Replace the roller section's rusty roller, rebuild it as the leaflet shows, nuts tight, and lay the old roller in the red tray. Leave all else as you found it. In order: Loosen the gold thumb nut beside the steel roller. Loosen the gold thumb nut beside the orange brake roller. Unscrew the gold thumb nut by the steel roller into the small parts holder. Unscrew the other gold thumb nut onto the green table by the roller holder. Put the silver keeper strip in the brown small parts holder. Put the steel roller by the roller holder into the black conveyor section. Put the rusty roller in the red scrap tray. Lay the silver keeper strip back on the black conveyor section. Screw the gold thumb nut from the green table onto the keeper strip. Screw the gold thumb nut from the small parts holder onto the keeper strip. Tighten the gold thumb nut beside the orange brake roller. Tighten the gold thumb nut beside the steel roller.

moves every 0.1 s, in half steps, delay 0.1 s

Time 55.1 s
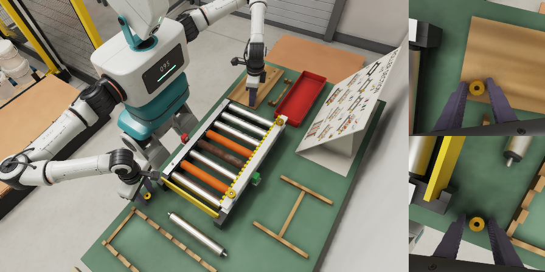C555 R425721341500600500465500406042e350652335 L532719448500600500526500596036e537632521

R500472500 L500470500
R501448499 L500440500
R507426496499502499500 L499416499
R514414488498504496500 L496406496500504500500
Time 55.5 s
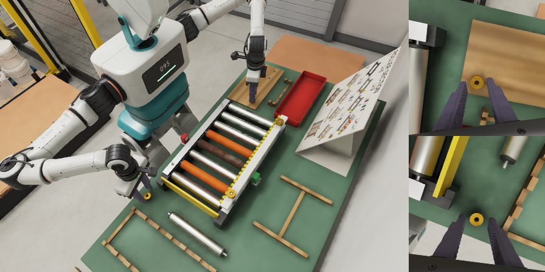C555 R426712340500600500465500406042e351651335 L532709448500600500526500596036e536630522

R532420472497508494500 L484418488500516500500e490464490
R553436456494514492500 L470438477501528501500
R570460445491516486500e539468482 L464466468501534501500
R576478438491518483500 L460488464500538500500
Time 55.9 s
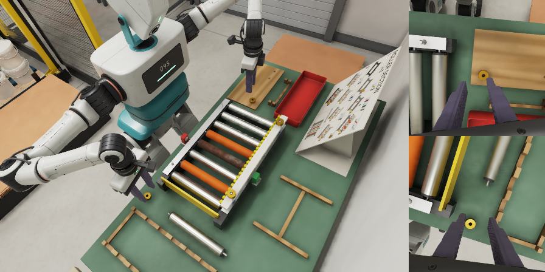C555 R434696333506600496458499409042e356647332 L527693445500600500541500591036e534623521

R579486435490520482500 L447496454500550500500
R578492436490518482500 L434500442500564500500
R564492445493516485500 L425502434499572501500
R547494459495512487500 L421500432500574503500
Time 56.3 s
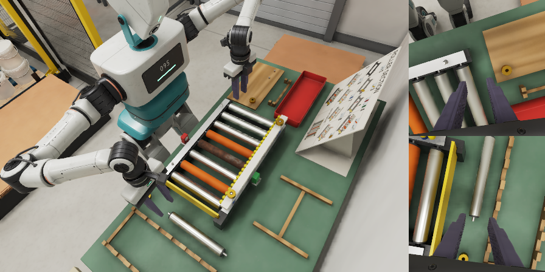C555 R451693319517598488445499416042e365642329 L515692433501600500575499566036e535619507

R526498478 L419500431499576501500e491486403
R508500494497502497500 L419500431499576501500
R501500499 L419500431499576501500
L419500431499576501500
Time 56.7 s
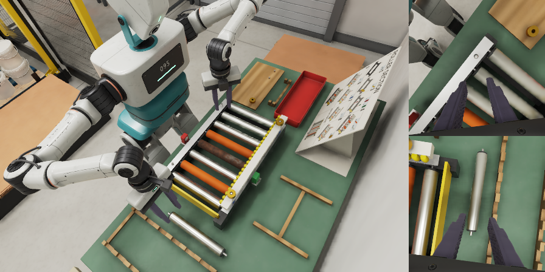C555 R456692315520597485442500419042e369641327 L497692418500600501599500513036e534616485

L421500432499574501500
L424502435499570501500
L438506446499560501500
L454512459497546500500
